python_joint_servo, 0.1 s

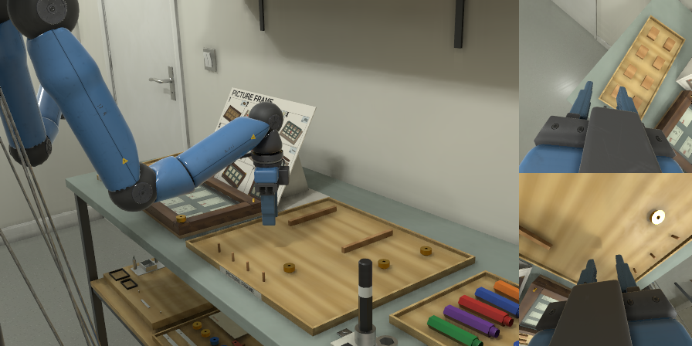R joints 2 13 99 0 -112 40, 504 -227 938, 0 0 -100, -66 -75 0, 38. L joints 55 6 118 14 -92 -20, 393 576 1034, 49 29 -82, 51 -86 0, 46. Torso joints 761. Base. Camera -209 -1311 1470, 51 80 -31, 83 -55 -5
right.servo_j([0.030, 0.222, 1.722, 0.005, -1.949, 0.690])
right.gripper.move(0.038)
left.servo_j([0.967, 0.109, 2.063, 0.240, -1.610, -0.356])
left.gripper.move(0.046)
torso.move(0.761)
base.move(0.000, 0.000, 0.000)

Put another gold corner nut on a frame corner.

right.servo_j([0.091, 0.266, 1.660, 0.002, -1.928, 0.479])
